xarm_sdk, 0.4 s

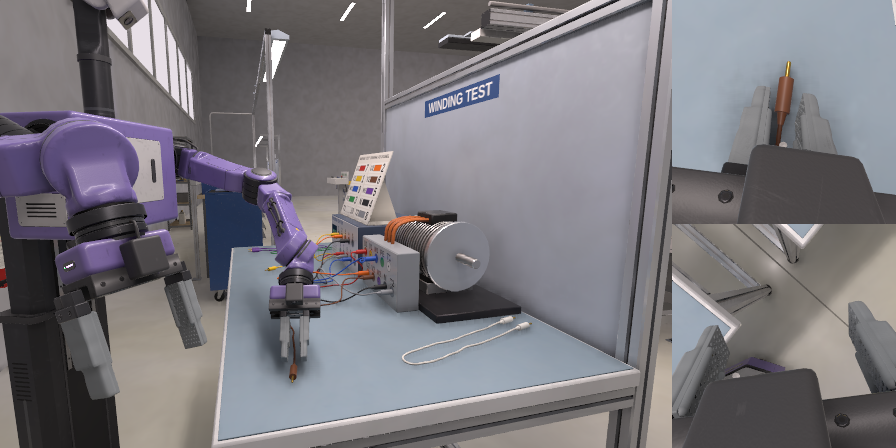R 472 -475 166, 33 -10 -94, -30 -95 0, 94. L 543 -193 31, 13 -69 -71, -98 -19 0, 22. Base. Camera 703 -801 351, -14 98 -14, 99 14 -1
right.set_servo_cartesian([471.6, -475.4, 166.3, -179.9, -20.0, -17.3])
right.set_gripper_position(850)
left.set_servo_cartesian([542.6, -193.3, 31.1, 179.9, -44.9, -78.9])
left.set_gripper_position(200)
base.move(0.0, 0.0, 0.0)

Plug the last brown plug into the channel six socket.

right.set_servo_cartesian([471.5, -474.9, 166.6, -180.0, -20.0, -17.3])
left.set_servo_cartesian([544.8, -205.8, 18.7, 180.2, -45.0, -78.9])
base.move(-0.1, 0.0, 0.0)
